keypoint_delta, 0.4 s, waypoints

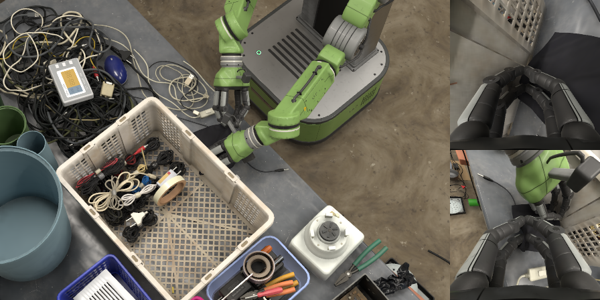R 37 1751 866, 0 52 -85, -87 -42 -26, 0, tips 18 -5 147, 18 5 148, -18 7 149, -18 -7 149. L -36 1768 756, -80 57 -18, 33 67 67, 0, tips 18 3 147, 18 -7 148, -18 -4 148, -18 6 148. Camera 1795, 1 91 41, 100 -1 0

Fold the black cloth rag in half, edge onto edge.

R500500500499499500499499501t500516491i500474486m500473486r500527485 L500512500500500500500500500t500482490i500527485m500526484r500472484
